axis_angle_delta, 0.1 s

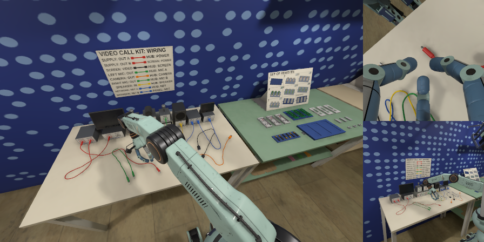R 436 279 93, -55 -30 -78, 68 38 -63, 20, tips 0 -18 147, 16 9 147, -16 9 147. Base. Head -14 44. Camera 52 189 731, 70 -17 -69, -24 -97 0

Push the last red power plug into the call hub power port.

position: 0.0 0.0 0.0; thumb: 0.0 0.0 0.0; index: 0.0 0.0 0.0; middle: 0.0 0.0 0.0
base: 0.0 -1.1 0.0
